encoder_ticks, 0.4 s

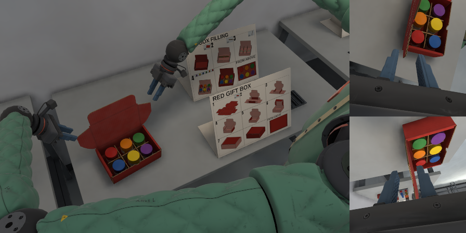R joints 91 35 -123 105 -92 23 -3, 734 -12 221, 13 58 -81, -95 31 7, 33. L joints 80 47 -104 74 128 -69 -95, 845 329 223, -24 -54 -81, -95 31 7, 32. Torso joints 920. Base. Camera 227 562 1076, 34 -50 -80, -80 -60 4
3085,2447,651,3247,996,2305,2011,33,2959,2588,861,2885,3507,1258,971,32,920,0,0,2048

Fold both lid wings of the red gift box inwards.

3038,2395,651,3196,936,2283,2070,16,2921,2560,855,2873,3500,1289,962,16,922,0,0,2048
